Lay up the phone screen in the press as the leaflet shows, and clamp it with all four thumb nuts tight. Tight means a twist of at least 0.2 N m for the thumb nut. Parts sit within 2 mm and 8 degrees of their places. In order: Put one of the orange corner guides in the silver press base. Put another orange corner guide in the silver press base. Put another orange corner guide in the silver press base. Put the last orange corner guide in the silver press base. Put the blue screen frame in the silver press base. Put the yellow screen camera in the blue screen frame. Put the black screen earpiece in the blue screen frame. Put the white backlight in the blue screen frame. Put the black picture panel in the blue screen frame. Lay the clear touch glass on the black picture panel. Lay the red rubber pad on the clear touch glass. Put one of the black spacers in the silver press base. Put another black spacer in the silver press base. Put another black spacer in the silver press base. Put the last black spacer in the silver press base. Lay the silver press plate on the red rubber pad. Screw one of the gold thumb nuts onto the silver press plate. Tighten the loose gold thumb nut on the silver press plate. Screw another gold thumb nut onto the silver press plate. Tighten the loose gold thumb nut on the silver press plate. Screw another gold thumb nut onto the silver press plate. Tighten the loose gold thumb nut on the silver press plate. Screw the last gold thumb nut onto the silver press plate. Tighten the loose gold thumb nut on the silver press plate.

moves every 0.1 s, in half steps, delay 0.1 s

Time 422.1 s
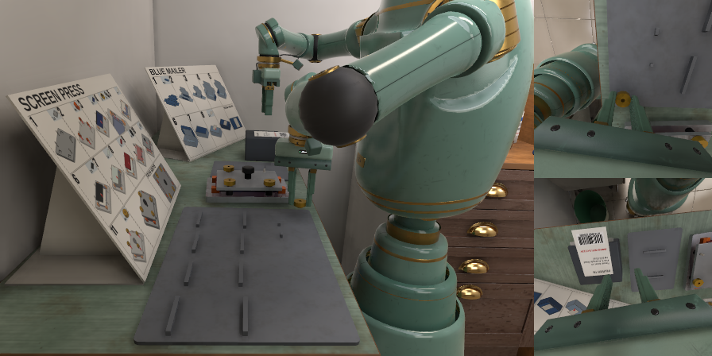C518 R498546546500600501518501402040e538498606 L517575443500600500401500512025e518515371

L493470522500462500500
L490474522500462500500e477482523
L490478525500464500500e479486524
L490480525500464500500e479484527
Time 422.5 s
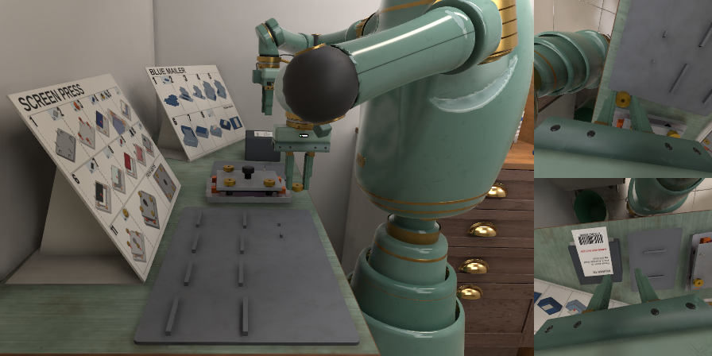C518 R498547546500600501518501402040e538498606 L515568448500600500401500483025e512510375

L489484527500462500500
L489492531500462500500
L489496531500464500500
L490498529500464500500
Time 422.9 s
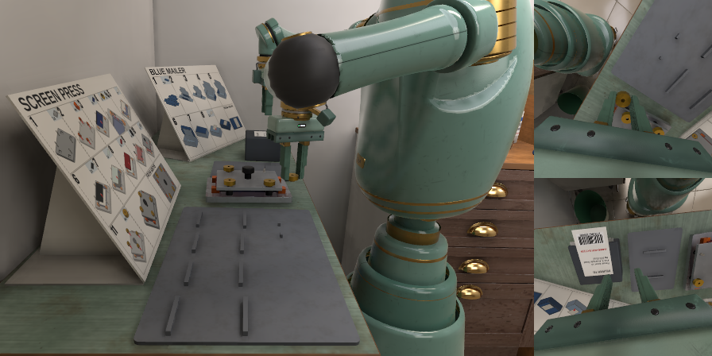C518 R498546546500600501518501402040e538498606 L513565454500600500410500456025e508506382

L487498530500462500500
L488498533500462500500
L489500531502464501500
L487500530502464501500
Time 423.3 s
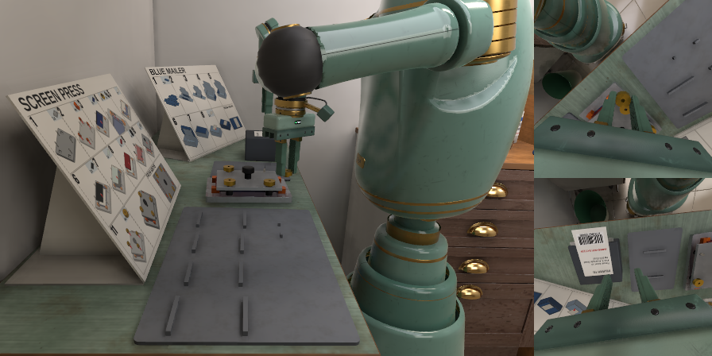C518 R498546546500600501518501402040e538498606 L510565461500600499426500433025e504504389

L488498528500462500500e493498529
L490498529500462500500
L489498531502464501500
L487498530502464501500
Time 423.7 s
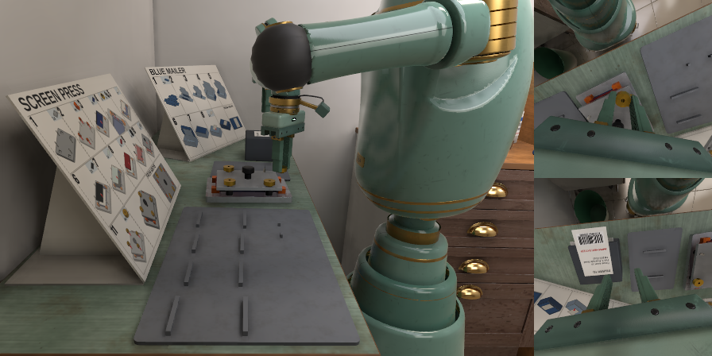C518 R498546546500600501518501402040e538498606 L507565467500600499448500414025e502503396

L487500530500462500500
L489500531500462500500
L489498534502464501500
L489498534502464501500
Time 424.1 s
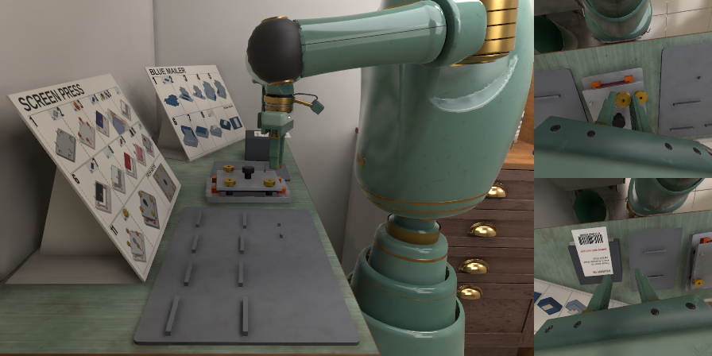C518 R498546546500600501518501402040e538498606 L505565474500600499475499403025e501501403

L488498533500464500500
L489498531500464500500
L490500532500462500500
L492500530502462501500e499500531
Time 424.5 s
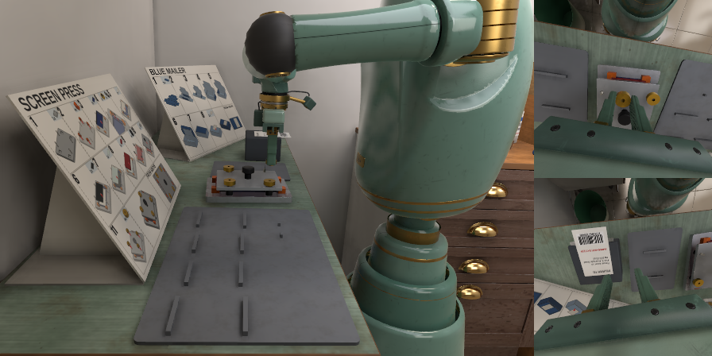C518 R498546546500600501518501402040e538498606 L502565481500600499502499400025e499499410

L493500529502464501500e499502526
L492504526500464500500
L493508522500462500500
L493512517502464501500
